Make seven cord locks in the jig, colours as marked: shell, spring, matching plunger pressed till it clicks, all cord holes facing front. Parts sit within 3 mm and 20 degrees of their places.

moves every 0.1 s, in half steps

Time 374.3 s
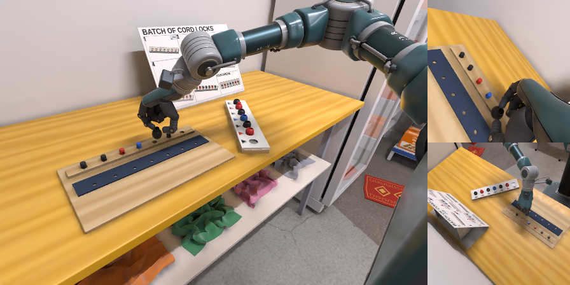C532 R462572380499600499408500540011t517529607i517566609m506543574r490540566l479539560e567506394

R394504478502504501500e393504471
R403518477503504499500
R417530479
R448534488
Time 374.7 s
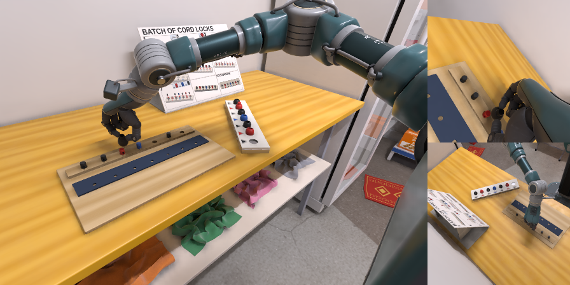C532 R442577376500600500409500541011t517529607i517565608m506543574r490540566l479539560e545509387

R480530496
R498518499
hold
R503508499
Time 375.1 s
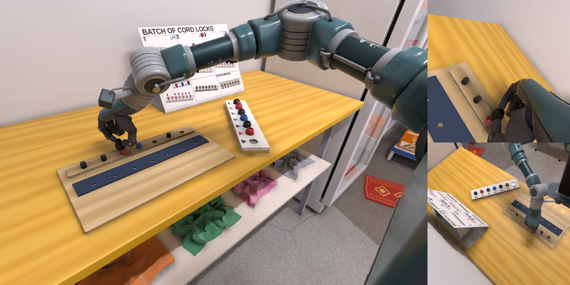C532 R441580376500600500409500541010t517529607i518564607m506543574r490540566l479539560e542511386

Ri499501502
hold
Ri499501501
hold
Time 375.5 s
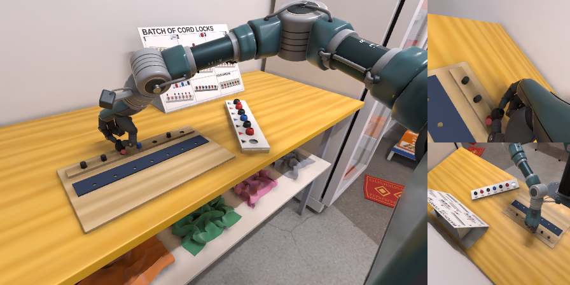C532 R441580376499600500409500541010t517529607i517565608m506543574r490540566l479539560e542511386

R501496498
R501488498
R504474500
R509460500
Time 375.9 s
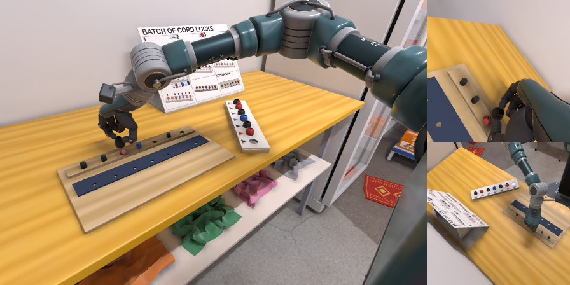C532 R442576376500600500409500541011t517529607i517565608m506543574r490540566l479539560e543510387

R527458503500502500500
R556468507500504500500
R576482511500506500500
R581490514500506500500i500500499
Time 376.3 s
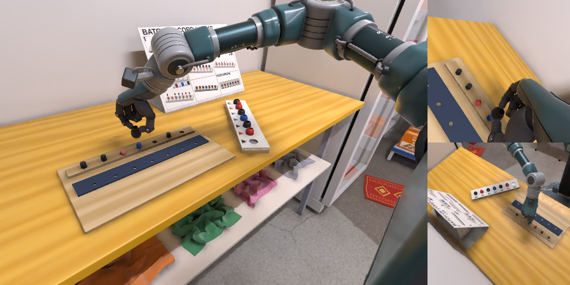C532 R454570379499600500410499544011t517529607i517566608m506543574r490540566l479539560e554506390

R580496511501506498500
R584500508501508498500
R584500508500508500500e577494514
R584498513500508500500
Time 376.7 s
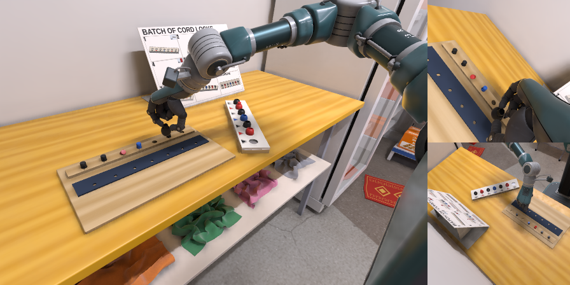C532 R473570382499600500413499549011t517529607i517566608m506543574r490540566l479539560e570504394

R583498515499506497500
R583498515499506497500i500499500
R583496515501508498500
R583494515501508498500
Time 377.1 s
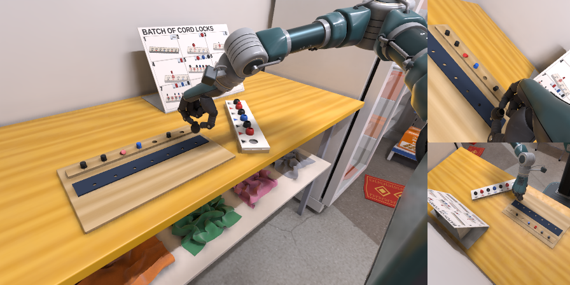C532 R491570385499600501416499554011t517529607i517565608m506543574r490540566l479539560e589506395

R583498515500508500500
R583500515500508500500
R584502513499506497500e591522481
R583502510499506497500e587524475
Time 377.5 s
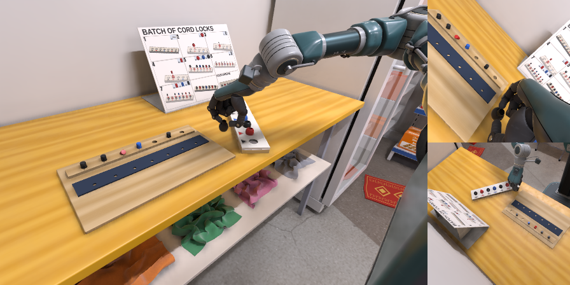C532 R510570389499600500419500559011t517529607i517565608m506543574r490540566l479539560e608511393

R583504510500508500500
R582508512500508500500
R575518513501506498500
R561528511
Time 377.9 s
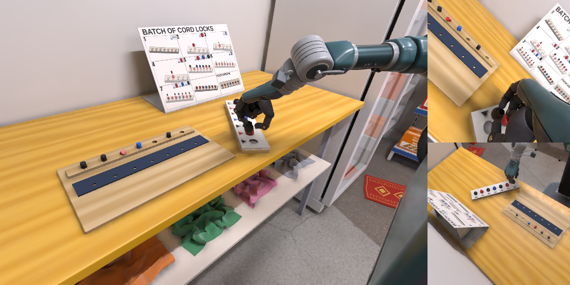C532 R527573392499600500422499563011t517529607i517565608m506543574r490540566l479539560e627520385

R537530505
R516526498
R502516496
R499506497
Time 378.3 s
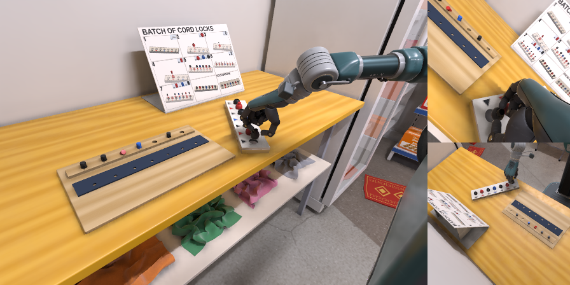C532 R530578393500600500422500563011t517529607i517565608m506543574r490540566l479539560e632524382

hold
hold
hold
R497502497495500502500
R497506497489500504500
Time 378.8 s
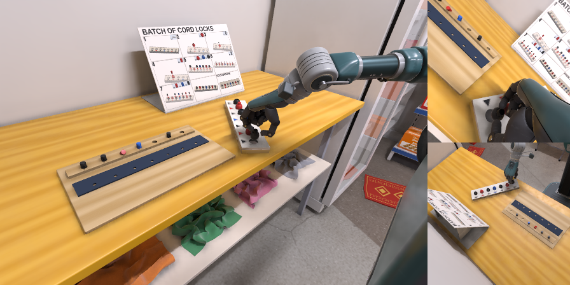C532 R530578393499600499422500563011t517529607i517565608m506543574r490540566l479539560e632524382

R500508496487502505500i500501500
R500508496485500504500
R499510497489500504500
R497512497
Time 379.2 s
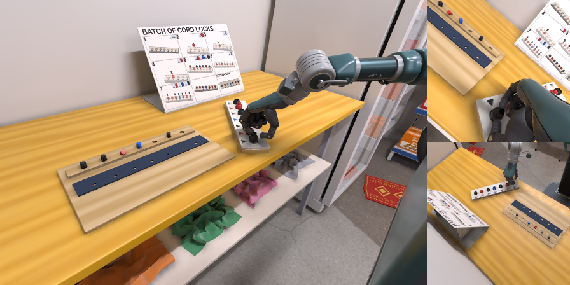C532 R530580392496599489422504563011t517529607i518566608m506543574r490540566l479539560e634525381

Ri500499500
hold
hold
hold
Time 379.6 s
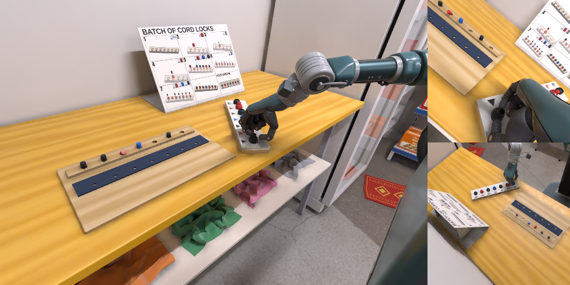C532 R529581392495599489422503563011t517529607i518565607m506543574r490540566l479539560e634525381

R501504498
R503508499
R503512497
R500498496i499500502
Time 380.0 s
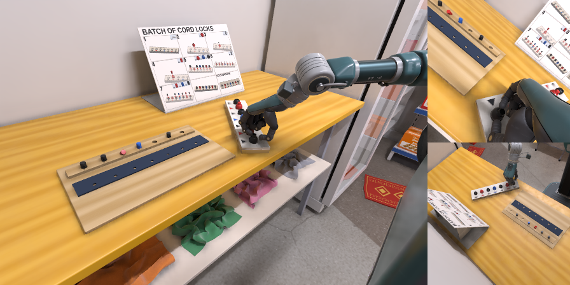C532 R529582392495599490422503563011t517529607i518565606m506543574r490540566l479539560e634525381

hold
hold
hold
hold
hold
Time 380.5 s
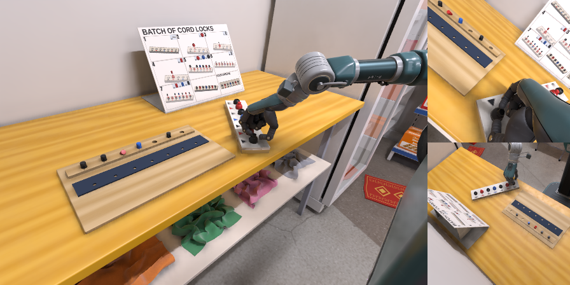C532 R529581392495599489422503563010t517529607i517565608m506543574r490540566l479539560e634525381

R499502497499498497500
R497502497
R496502498
R495502498
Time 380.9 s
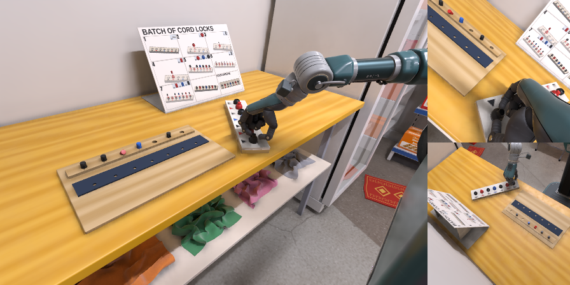C532 R529581392496599489422504562010t517529607i518564608m506543574r490540566l479539560e633524382

hold
Ri499502502
hold
hold
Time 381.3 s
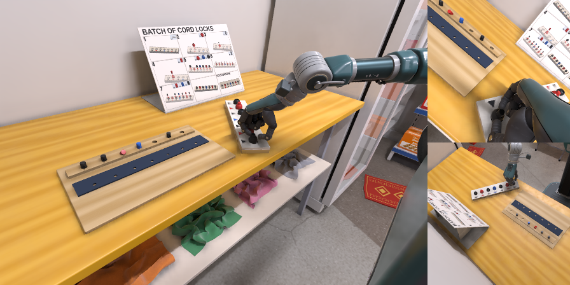C532 R528581392496599489422504562010t517529607i518564608m506543574r490540566l479539560e632524382

hold
R497504497i499503501
R496504498
R496504498
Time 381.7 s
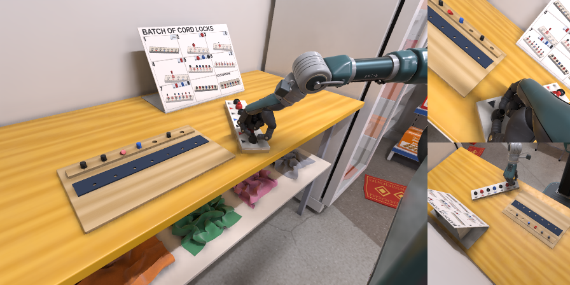C532 R528581392496599489422504562010t517529607i518564607m506543574r490540566l479539560e632524383

R496502498i499504502
R496502498
hold
hold
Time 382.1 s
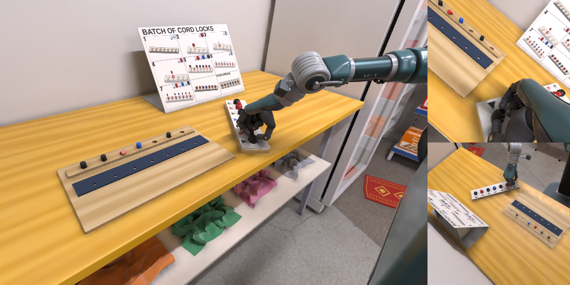C532 R528581392496599489422504562010t517529607i518564607m506543574r490540566l479539560e631524383

Ri499504503
hold
hold
Ri499502501
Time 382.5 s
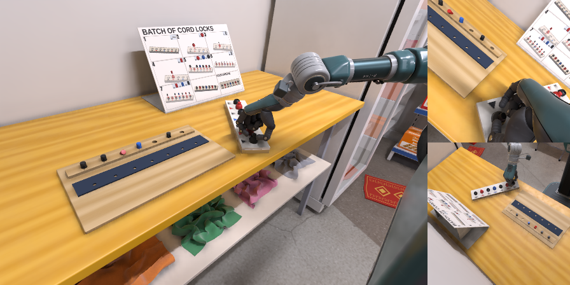C532 R528582392497599488422505562012t517529607i517568610m506543574r490540566l479539560e631524383

Ri500498499
Rt500499500i500498498
R499488497
R499476497i500499499
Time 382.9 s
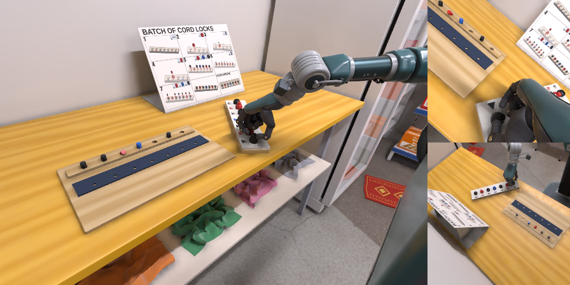C532 R527580392497599489422505562012t517528607i517566608m506543574r490540566l479539560e631524383

R480466500500498500500
R453464503503494499500
R428472506504490500500
R410484506504486500500
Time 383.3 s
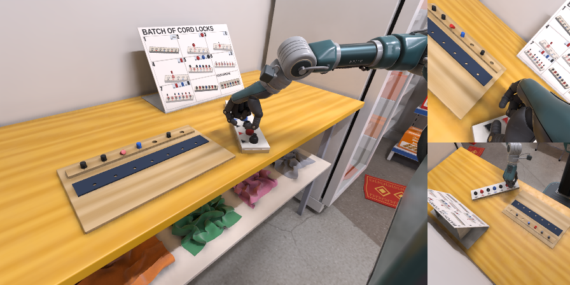C532 R516574394497599490419504558012t517528607i517566608m506543574r490540566l479539560e622518388

R405492509505484498500e408460536
R404498506507484499500e407462529
R403498508508484501500
R400496509506482501500
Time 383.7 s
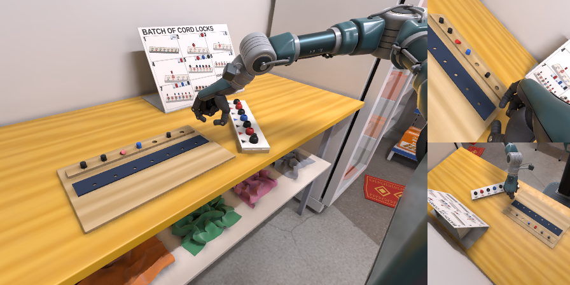C532 R494573396500600494412502547012t517528607i517566608m506543574r490540566l479539560e601511395

R399498512506482501500
R400500515506484501500
R406512511506486501500
R417528505506488501500
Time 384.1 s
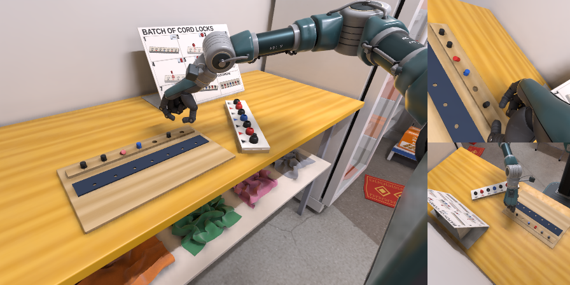C532 R473575399501600498407502536012t517528607i517566608m506543574r490540566l479539560e579509396

R444534499504492502500
R473532497e472512499
R493520497502498501500
R499508497
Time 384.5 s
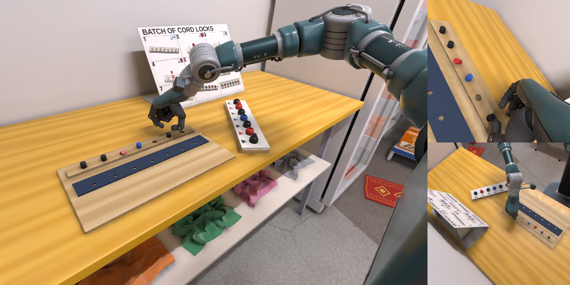C532 R467581399501600499406501533012t517528607i517566608m506543574r490540566l479539560e570512396

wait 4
R502500496
hold
hold
R502510495
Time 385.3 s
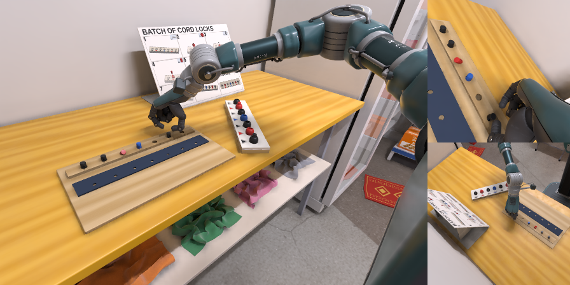C532 R467581399501600500406501533012t517528607i517566608m506543574r490540566l479539560e570512396

R503520493
R502522495
R500516496
R499508497
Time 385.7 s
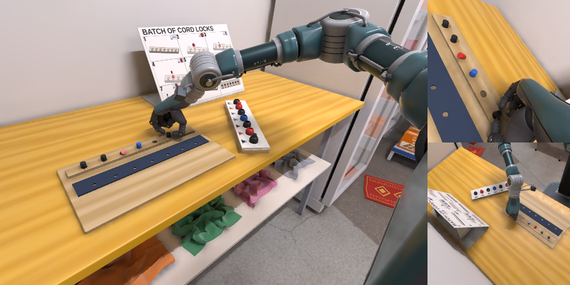C532 R468586398501600499406501533012t517528607i517566608m506543574r490540566l479539560e570514396

hold
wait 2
R499496497
hold
R497496497
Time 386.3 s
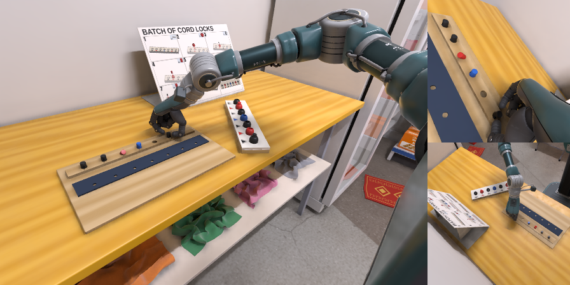C532 R467586398501600499406501533012t517528607i517566608m506543574r490540566l479539560e570514396

hold
hold
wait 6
Rt501505500i501495500
hold
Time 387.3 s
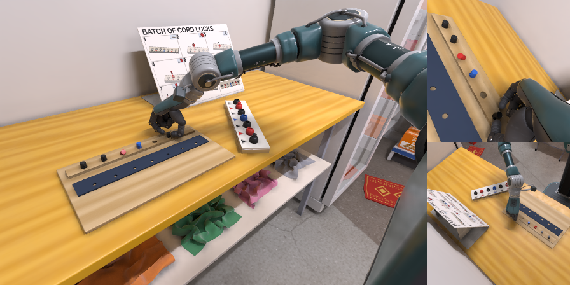C532 R467585398501600499406501533009t518530607i518564608m506543574r490540566l479539560e570514396

Ri500495500
Rt500502500i501495500
Ri500495500
Rt500501500i501494500
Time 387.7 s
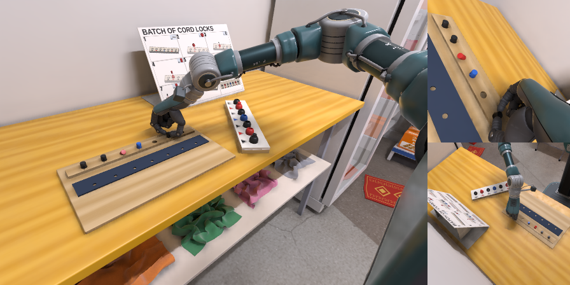C532 R467585398501600499406501533003t518533607i518558608m506543574r490540566l479539560e570514396

Rt500503500i501494500
Rt500500499i500498499
Rt500503497i500497497m500500498r500501498l500500499
Rt501506496i501495496m500500497r500500497l500500497
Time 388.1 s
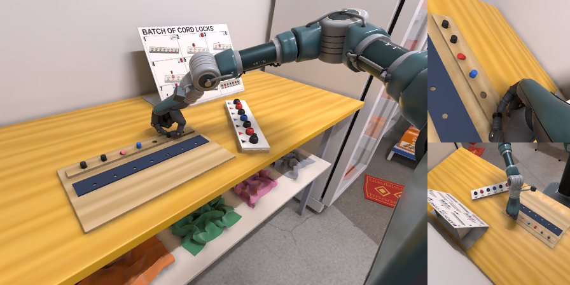C532 R467585398501600499406501533002t518533606i519556608m506543573r490540565l479540559e570514396

Rm500500497
Rt500506498i501494497m500500497r500500497
Rm500500497r500500497l501501498
Rm500500497l501501498
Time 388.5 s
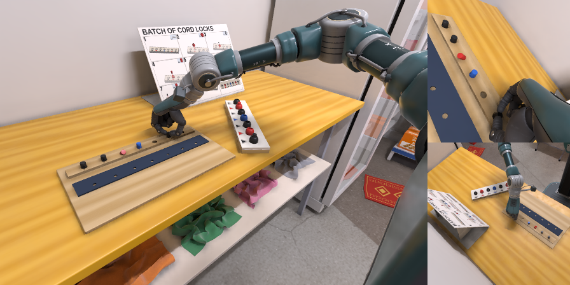C532 R467585398501600499406501533001t517534606i519556608m506543569r490540561l479540556e570514396

Rm500500497r500500497l501501498
R498492499t501506497m500500497l500500498
R498478499
R504462500502508501500m500500497r500501498l500500498
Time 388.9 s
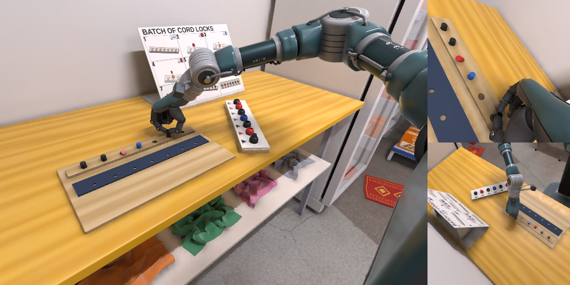C532 R467583399501600500406501534001t517534606i518556608m506543566r490540559l479540554e570513396

R519452502502522501500
R527454503500532500500
R527466503500536500500m500501499r499501498l500501498
R527478503500538500500
